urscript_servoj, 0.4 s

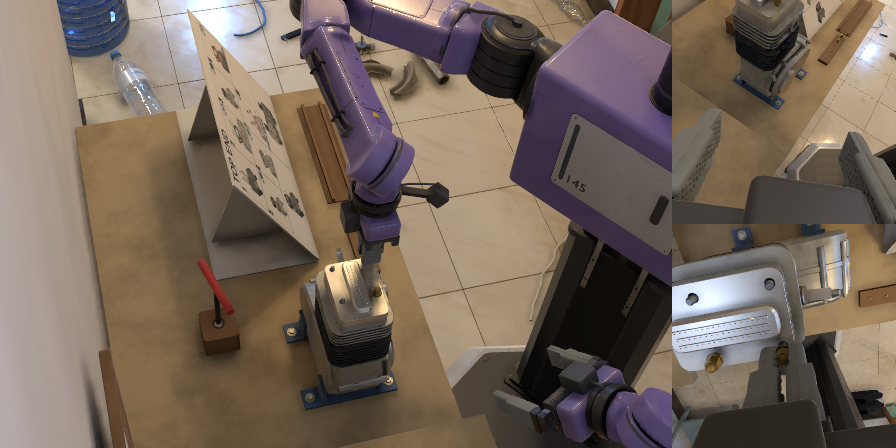R joints 102 77 80 137 59 108 -121, 356 -245 316, 0 0 -100, -56 -83 0, 9. L joints 105 64 69 124 -28 -52 -49, 395 63 365, -10 -80 -59, -99 13 0, 94. Torso joints 837. Base. Camera 1100 268 1592, -47 -37 -80, -66 75 5
servoj([1.7864, 1.3367, 1.3903, 2.3937, 1.0243, 1.8874, -2.1042]) # right
rq_move(230) # right
servoj([1.8324, 1.1246, 1.2129, 2.1658, -0.4957, -0.9024, -0.8561]) # left
rq_move(0) # left
set_torso([0.837])
set_base([0.000, 0.000, 0.0000])

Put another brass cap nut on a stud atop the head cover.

servoj([1.7727, 1.3331, 1.3801, 2.3953, 1.0143, 1.8665, -2.0892]) # right
rq_move(237) # right
servoj([1.8319, 1.1243, 1.2131, 2.1652, -0.4946, -0.9026, -0.8568]) # left
set_base([0.000, 0.000, 0.0004])
